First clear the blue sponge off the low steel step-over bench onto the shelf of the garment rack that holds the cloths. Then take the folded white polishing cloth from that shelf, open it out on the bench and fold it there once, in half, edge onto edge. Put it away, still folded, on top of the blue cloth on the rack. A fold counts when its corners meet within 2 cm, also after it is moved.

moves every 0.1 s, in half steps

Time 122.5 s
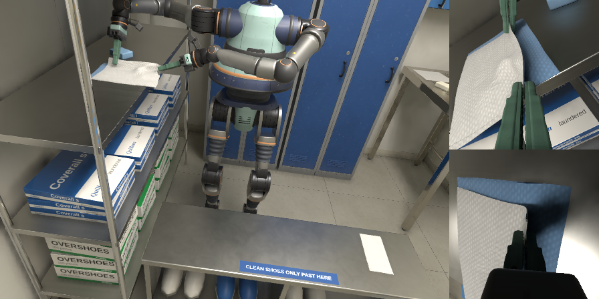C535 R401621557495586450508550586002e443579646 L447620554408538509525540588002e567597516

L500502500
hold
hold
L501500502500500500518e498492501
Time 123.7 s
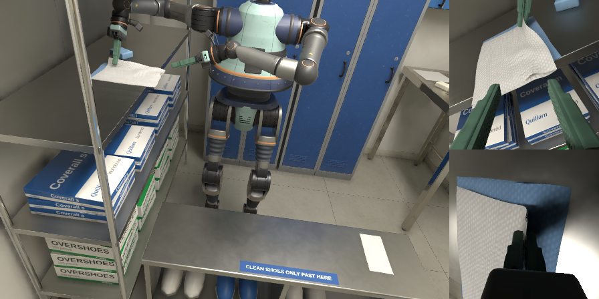C535 R401621557495587450508550586002e443580646 L465611545408538509521530593057e583594508

L527462431532486498509e548470481
L520464430532486498500e541466484
L518466432529488497505e540468486
L515472445525490499500e530470490
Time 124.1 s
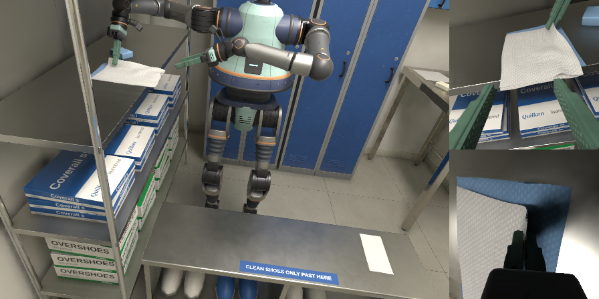C535 R401621557495587450508550586002e443581646 L470603530408538508512507599070e593587505

L511480461519492499500e519476494
L505490479e512490497
L502496493
hold
hold
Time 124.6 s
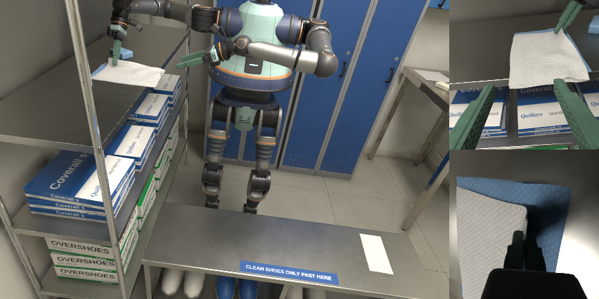C535 R401621557495587450508550586002e443580646 L471601526408537508509500600070e596584504

hold
hold
hold
L498502501
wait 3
R500498500500500500514
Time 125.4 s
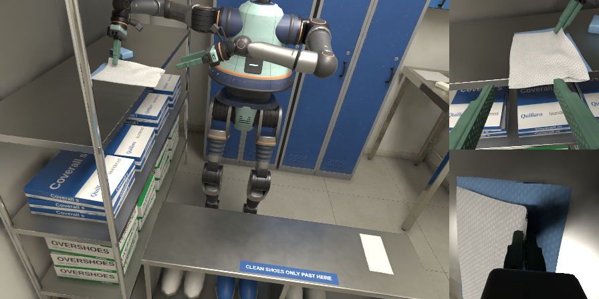C535 R401621557495587450508550586002e443580646 L471602526408537508509501600070e596584504

R500494504500500500532
R501490508
R502484510500500500535
R506464504
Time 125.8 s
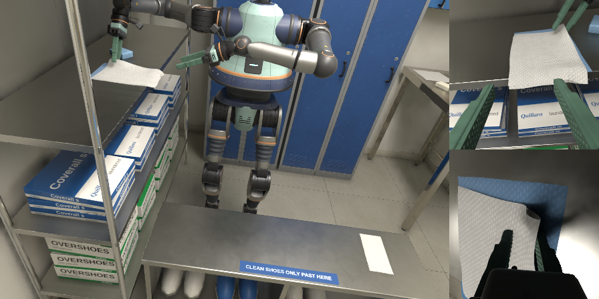C535 R401619558495587450508550586031e444580646 L471602526408537508509501600070e596584504

R510448498505502502521
R513460484516506507500
R513482473525510509506
R512498471530514512500
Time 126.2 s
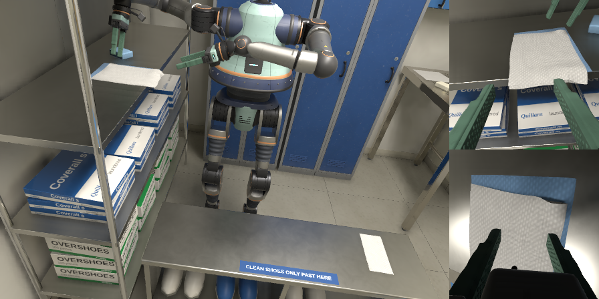C535 R404611555489591460510541591055e439572643 L471602526408537508509501600070e596584504

R512504471532514511504
R513506473532514511500
R513506473530514512503
R512504471531514513500
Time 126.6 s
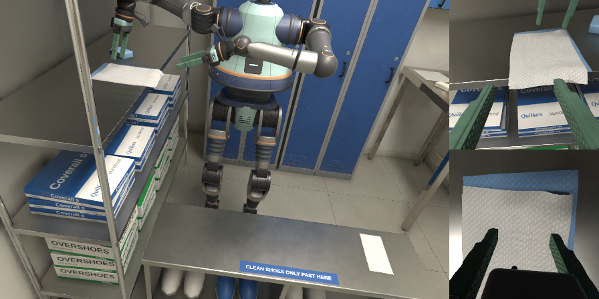C535 R407611549478596485518519597062e428563629 L471602526408537508509501600070e596584504

R513504473531514513500
R511504478525512509500
R507502484520510507500
R503500492 L501500502
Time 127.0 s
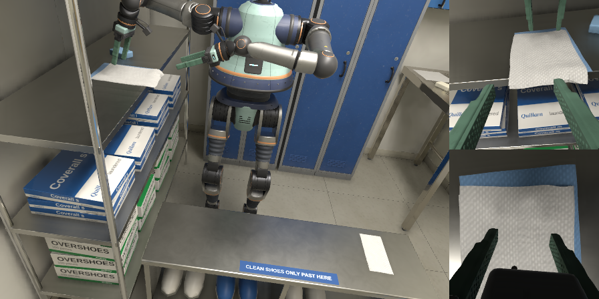C535 R409612544470595507526501597062e419564611 L471602526408537508509501600070e596584504

R501500497503502501503
R501500502500500500500
hold
R500500500
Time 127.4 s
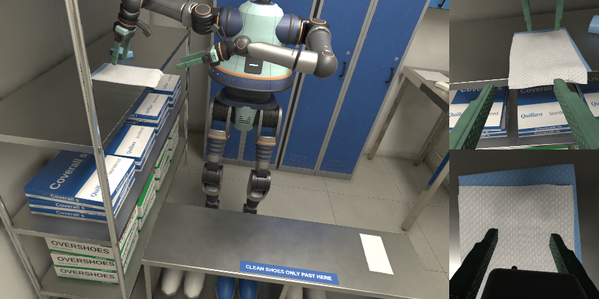C535 R409612544470595508527500596064e418564609 L471602526408537508509501600070e596584504

hold
hold
hold
R477504503500494500500e503502507
R452508504500490500500e506498515
